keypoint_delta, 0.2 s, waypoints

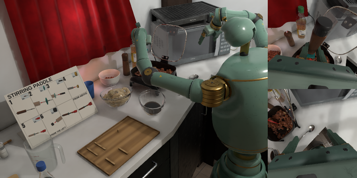R 405 607 1544, -21 87 45, 91 1 41, 98. L 16 611 1588, 13 56 82, 99 -1 -15, 26. Base. Camera 1801, -4 51 86, 100 8 0

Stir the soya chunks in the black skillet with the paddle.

R500500500 L494500501454500509506500497 B500500500
